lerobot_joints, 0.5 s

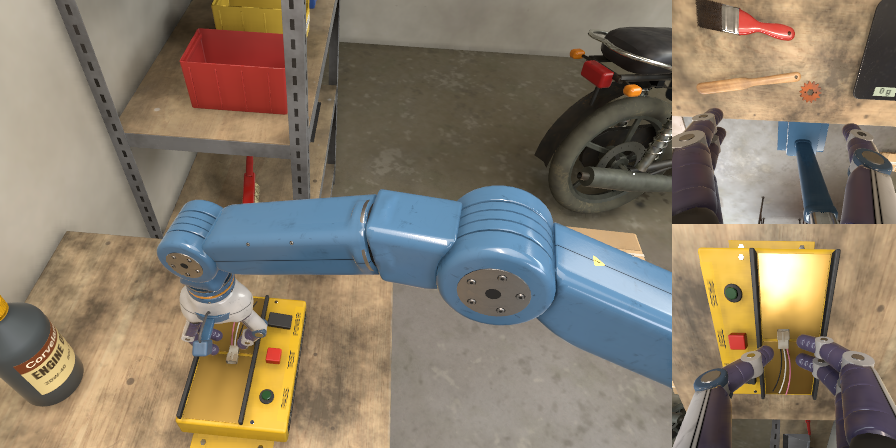R joints 113 12 43 -5 -69 -13, 698 -347 91, -1 0 -100, 100 7 -1, 24, tips 0 -20 144, 12 22 146, -12 20 146. L joints 155 0 96 0 -58 90, 546 226 221, 0 0 -100, 0 -100 0, 126, tips 0 75 145, 12 -74 147, -12 -74 147. Torso joints 760. Camera 523 -7 761, 4 -66 -75, -100 -9 2
{"right_j1.pos": 113.2, "right_j2.pos": 12.2, "right_j3.pos": 42.7, "right_j4.pos": -5.2, "right_j5.pos": -69.4, "right_j6.pos": -13.3, "right_grip.pos": 19, "right_thumb_x.pos": 0.0, "right_thumb_y.pos": -19.8, "right_thumb_z.pos": 144.1, "right_index_x.pos": 11.5, "right_index_y.pos": 21.8, "right_index_z.pos": 145.8, "right_middle_x.pos": -11.5, "right_middle_y.pos": 20.4, "right_middle_z.pos": 145.8, "left_j1.pos": 155.2, "left_j2.pos": 0.1, "left_j3.pos": 96.1, "left_j4.pos": -0.1, "left_j5.pos": -58.2, "left_j6.pos": 90.0, "left_grip.pos": 100, "left_thumb_x.pos": 0.0, "left_thumb_y.pos": 75.2, "left_thumb_z.pos": 145.4, "left_index_x.pos": 11.5, "left_index_y.pos": -74.1, "left_index_z.pos": 146.5, "left_middle_x.pos": -11.5, "left_middle_y.pos": -74.1, "left_middle_z.pos": 146.5, "t1.pos": 759.9}

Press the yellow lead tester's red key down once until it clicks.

{"right_j1.pos": 115.6, "right_j2.pos": 12.3, "right_j3.pos": 45.8, "right_j4.pos": -5.8, "right_j5.pos": -68.5, "right_j6.pos": -13.0, "right_grip.pos": 22, "right_thumb_x.pos": 0.0, "right_thumb_y.pos": -22.0, "right_thumb_z.pos": 145.1, "right_index_x.pos": 11.5, "right_index_y.pos": 20.7, "right_index_z.pos": 146.3, "right_middle_x.pos": -11.5, "right_middle_y.pos": 20.8, "right_middle_z.pos": 146.3, "left_j1.pos": 155.3, "left_j2.pos": 0.1, "left_j3.pos": 96.2, "left_j4.pos": -0.1, "left_j5.pos": -58.1, "left_j6.pos": 90.0, "left_grip.pos": 100, "left_thumb_x.pos": 0.0, "left_thumb_y.pos": 75.2, "left_thumb_z.pos": 145.4, "left_index_x.pos": 11.5, "left_index_y.pos": -74.1, "left_index_z.pos": 146.5, "left_middle_x.pos": -11.5, "left_middle_y.pos": -74.1, "left_middle_z.pos": 146.5, "t1.pos": 760.2}
